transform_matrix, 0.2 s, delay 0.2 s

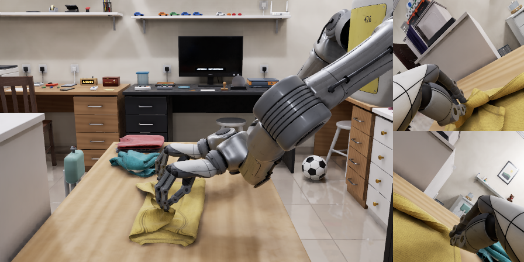R 679 -95 795, 55 -3 -84, 84 -4 55, 0, tips 18 45 135, 25 54 136, 6 54 135, -11 55 131. L 644 154 817, 45 16 -88, -82 -30 -48, 0, tips 18 -46 132, 25 -60 135, 7 -60 134, -11 -56 132. Base. Camera 562 1057 1222, 1 -97 -24, -100 -1 0
right matrix: 0.050 0.835 0.547 0.679 0.999 -0.042 -0.027 -0.095 0.000 0.548 -0.837 0.795; gripper: 0.000; thumb: 0.018 0.045 0.135; index: 0.025 0.054 0.136; middle: 0.006 0.054 0.135; ring: -0.011 0.055 0.131
left matrix: 0.344 -0.822 0.453 0.644 -0.939 -0.304 0.161 0.154 0.006 -0.481 -0.877 0.817; gripper: 0.000; thumb: 0.018 -0.046 0.132; index: 0.025 -0.060 0.135; middle: 0.007 -0.060 0.134; ring: -0.011 -0.056 0.132
base: 0.000 0.000 0.000

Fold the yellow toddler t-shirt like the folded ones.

right matrix: 0.050 0.811 0.584 0.676 0.999 -0.040 -0.030 -0.094 -0.002 0.584 -0.811 0.793; thumb: 0.018 0.048 0.134; index: 0.024 0.054 0.135; middle: 0.006 0.055 0.135
left matrix: 0.393 -0.777 0.491 0.634 -0.919 -0.335 0.207 0.153 0.004 -0.533 -0.846 0.805; thumb: 0.018 -0.054 0.129; index: 0.024 -0.053 0.132; middle: 0.007 -0.058 0.133; ring: -0.011 -0.057 0.132
